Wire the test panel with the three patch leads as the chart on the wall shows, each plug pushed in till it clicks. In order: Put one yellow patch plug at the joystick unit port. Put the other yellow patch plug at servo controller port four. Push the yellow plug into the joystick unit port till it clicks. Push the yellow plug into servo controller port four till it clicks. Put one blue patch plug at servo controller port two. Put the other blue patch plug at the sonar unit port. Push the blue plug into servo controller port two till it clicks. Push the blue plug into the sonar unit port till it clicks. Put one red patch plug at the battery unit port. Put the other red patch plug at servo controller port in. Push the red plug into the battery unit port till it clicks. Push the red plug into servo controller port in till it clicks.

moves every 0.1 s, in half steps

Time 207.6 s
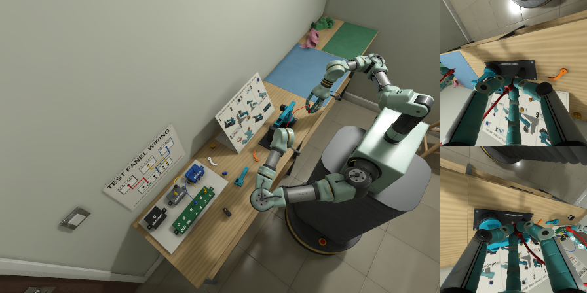C558 R608762467464588470432453443008t500492647i513507648m488506649e691729510 L563762415518587546466549420009t500508647i512494649m486493649e525733327

B502550500
B502554500
B502558501
B502562501
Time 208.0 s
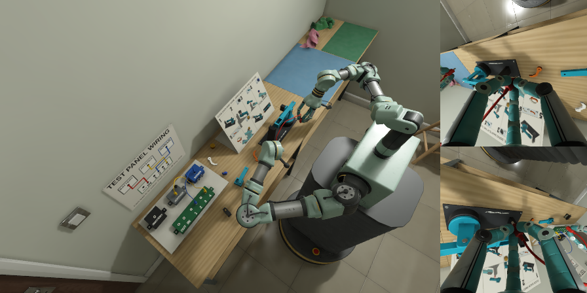C558 R593762451464588470432453443008t500492647i513507648m488506649e676729494 L548762399519587546466549420009t500508647i512494649m486493649e510733310

B503566501
B503569500
B503571500
B503572500
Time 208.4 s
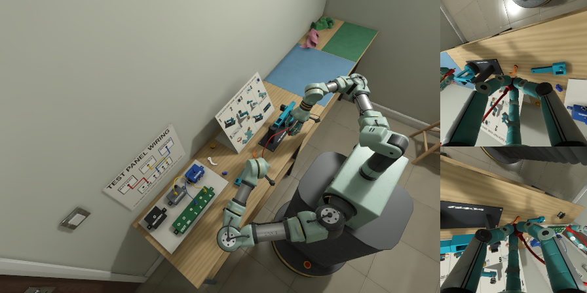C558 R576762432464588470432453443008t500492647i513507648m488506649e657729473 L532762380519587546466549420009t500508647i512494649m486493649e491733290

B503574501
B503575501
B503576501
B503577500
